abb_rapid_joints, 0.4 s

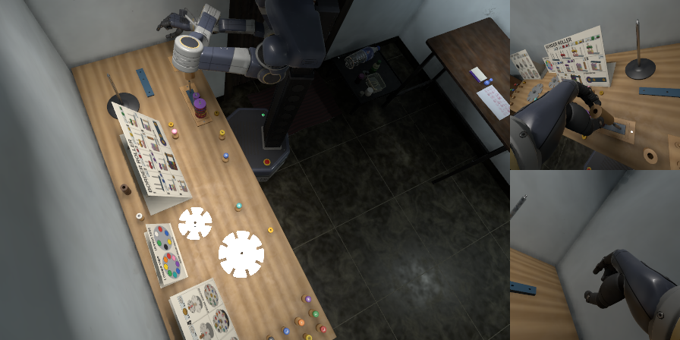R joints -19 -15 17 107 -27 -6 31, 518 -206 172, 77 0 -64, 64 0 77, 25, tips 15 19 124, 15 75 126, 7 44 74, -10 40 66, -22 39 60. L joints 1 103 -106 106 79 -104 165, 399 32 244, 15 -8 -98, -50 -86 0, 22, tips 15 -28 124, 24 -64 125, 6 -65 125, -10 -43 56, -22 -42 51. Torso joints 652. Base. Camera 304 948 1393, -14 -34 -93, -99 6 13
T_ROB_R: MoveAbsJ [-18.8,-15.3,16.6,106.8,-26.7,-5.8,30.9], vmax, fine, tool0;
T_ROB_R: g_MoveTo 25.1;
T_ROB_R: Set_thumb [14.5,19.0,124.3];
T_ROB_R: Set_index [15.1,74.6,125.6];
T_ROB_R: Set_middle [6.6,43.7,73.7];
T_ROB_R: Set_ring [-10.2,39.8,65.7];
T_ROB_R: Set_little [-21.6,38.7,59.6];
T_ROB_L: MoveAbsJ [0.8,103.2,-106.4,105.5,79.1,-104.0,165.3], vmax, fine, tool0;
T_ROB_L: g_MoveTo 21.9;
T_ROB_L: Set_thumb [14.5,-27.5,123.9];
T_ROB_L: Set_index [23.7,-63.6,125.1];
T_ROB_L: Set_middle [5.9,-65.2,125.1];
T_ROB_L: Set_ring [-9.9,-43.1,55.9];
T_ROB_L: Set_little [-21.9,-41.8,50.8];
Set_torso [651.6];
Set_base [0.0,0.0,0.0];

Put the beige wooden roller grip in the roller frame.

T_ROB_R: MoveAbsJ [-18.8,-15.3,16.7,106.7,-26.6,-5.7,30.9], vmax, fine, tool0;
T_ROB_R: g_MoveTo 25.0;
T_ROB_R: Set_thumb [14.6,19.7,124.3];
T_ROB_R: Set_index [15.1,74.5,125.6];
T_ROB_R: Set_middle [6.6,43.8,73.6];
T_ROB_R: Set_little [-21.4,39.2,59.5];
T_ROB_L: MoveAbsJ [-2.6,103.5,-109.4,103.5,80.5,-102.0,167.2], vmax, fine, tool0;
T_ROB_L: g_MoveTo 6.9;
T_ROB_L: Set_thumb [14.5,-35.5,122.0];
T_ROB_L: Set_index [23.5,-60.0,124.4];
T_ROB_L: Set_middle [5.8,-61.0,123.9];
T_ROB_L: Set_ring [-10.1,-42.5,55.7];
T_ROB_L: Set_little [-21.2,-41.0,51.5];
